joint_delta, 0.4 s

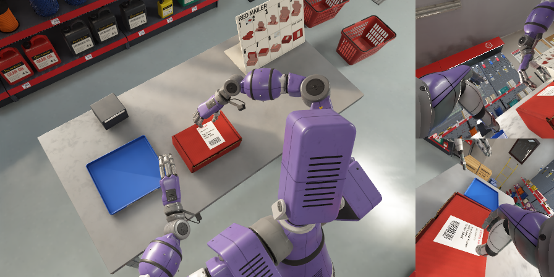R joints 124 31 -123 80 -39 41 124, 550 -73 128, 0 0 -100, 22 98 0, 44, tips 15 17 124, 21 76 126, 4 76 125, -12 76 122. L joints 41 82 -60 138 115 43 -57, 437 177 192, 78 -33 -53, -48 20 -85, 96, tips 15 12 123, 21 -105 124, 4 -107 125, -12 -107 121. Torso joints 481. Base. Camera 89 331 1235, 32 -29 -90, -58 -81 6

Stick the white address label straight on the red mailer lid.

R545595485597489450526531t500482500i500518500m500518500r500518500 L500500500500500500499500t500499500i500499500m500500500r500500500 B500500500
